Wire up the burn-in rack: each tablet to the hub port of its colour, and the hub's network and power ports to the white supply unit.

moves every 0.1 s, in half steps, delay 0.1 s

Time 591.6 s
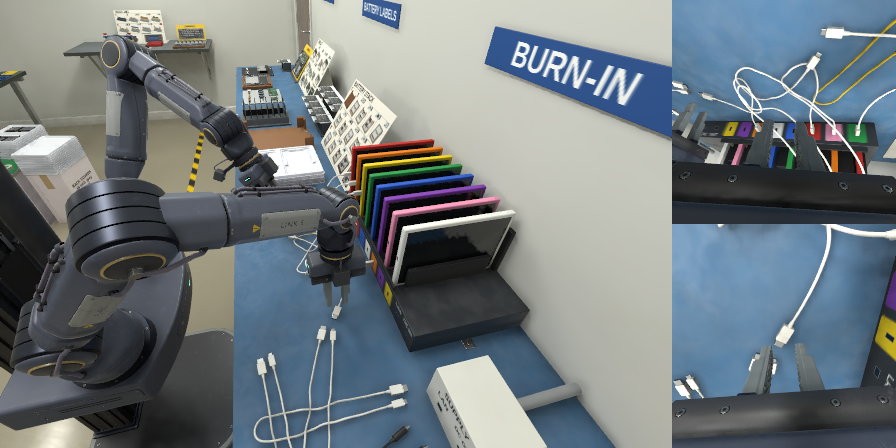C540 R502640352502599489597500523024e442555313 L470618408555582483511513599023e374545458

R497498495507530500500 L508496483497494499500
R498498494506530498500 L507498481
R498500494504528500500 L505498482497496499500
R497500495504524500500 L505498485497496499500
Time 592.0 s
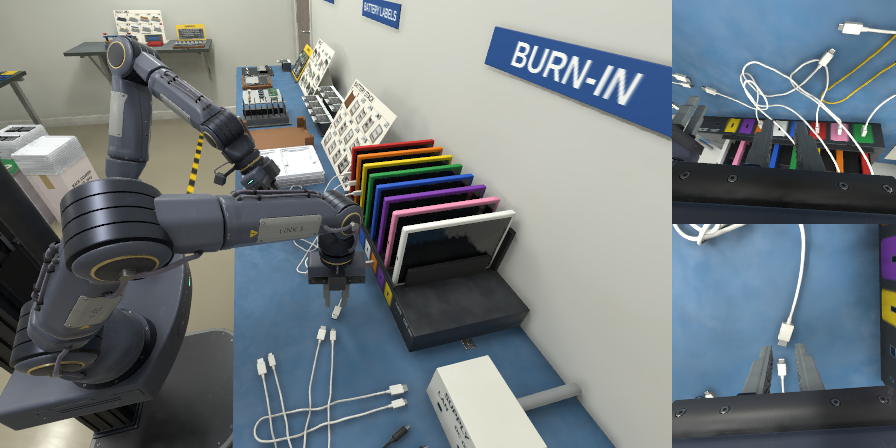C540 R502640351500600493600500500024e441555312 L472618404556581483508515599023e378546458

R498500497504522500500 L503498486498496501500
R498498497504522500500 L503498486498496501500e518506503
R496498498504520500500 L504500488
R496498498504516500500 L504498488499498498500
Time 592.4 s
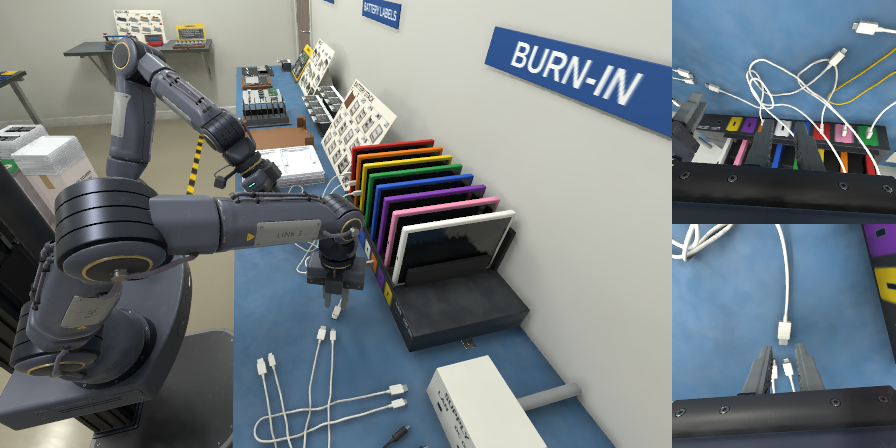C540 R502641350499600496598500483024e440554312 L473618401556581484505516599023e381546457

R496500498503514498500 L502498489499496498500
R498498497502512499500 L502498492
R499498498502510499500 L501498494
R499498498502506499500
